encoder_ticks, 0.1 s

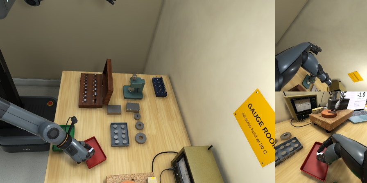R joints -8 57 -27 70 7 -10 122, 485 -565 802, 46 37 -81, 49 -86 -12, 0, tips 18 35 124, 24 55 125, 6 44 66, -13 42 59. L joints 4 22 -5 134 -157 53 -79, 538 57 1237, 53 -84 -10, -82 -54 18, 96, tips 17 13 122, 29 -106 124, 6 -107 125, -18 -107 121. Torso joints 782. Camera 482 -957 1674, 23 64 -73, 97 -13 19
1952,2701,1737,2845,2122,1939,3435,0,18,35,124,24,55,125,6,44,66,-13,42,59,2088,2303,1987,3577,260,2645,1151,96,17,13,122,29,-106,124,6,-107,125,-18,-107,121,782

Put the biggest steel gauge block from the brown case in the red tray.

1954,2691,1739,2835,2117,1942,3431,0,19,41,122,23,50,123,6,44,66,-14,42,59,2088,2303,1987,3577,259,2645,1151,96,17,13,122,29,-106,124,6,-107,125,-18,-107,121,782
